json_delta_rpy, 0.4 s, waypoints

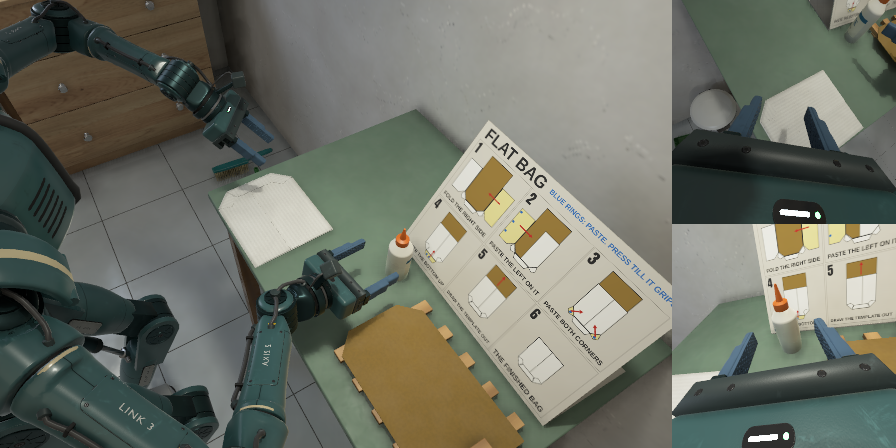R 555 -226 96, 97 13 -20, 13 -99 0, 80. L 501 118 115, 54 -45 -71, -64 -77 0, 60. Base. Camera 239 -613 837, 32 53 -79, 86 -51 1

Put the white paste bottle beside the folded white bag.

{"right": {"position": {"x": 88.5, "y": 12.3, "z": -41.8}, "grip": 0.60}, "left": {"position": {"x": 0.9, "y": 0.2, "z": -0.7}, "rotation": {"roll": 0.0, "pitch": 0.1, "yaw": 0.0}}, "base": {"forward": 0.1, "left": 0.0, "turn_left": 0.0}}
